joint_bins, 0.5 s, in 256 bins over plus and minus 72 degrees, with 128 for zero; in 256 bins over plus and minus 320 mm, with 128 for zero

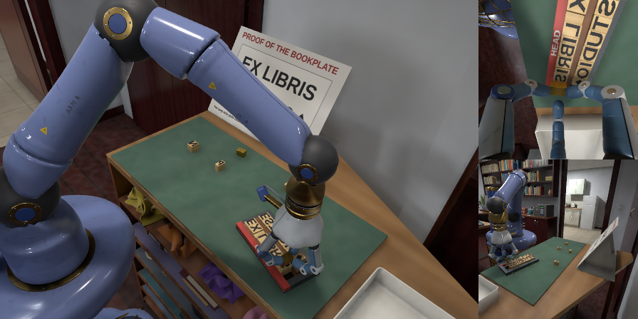R joints 12 35 -41 99 27 56 -35, 410 -312 66, -1 1 -100, 88 -47 -1, 22, tips 0 -22 133, 17 12 132, -13 7 130. Torso joints 452. Base. Camera 55 -555 642, 51 59 -62, 77 -64 4

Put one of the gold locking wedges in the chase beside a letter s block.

131 131 127 125 131 129 133 13 128 128 128 128 128 128 128 128 128 128 128 128 128
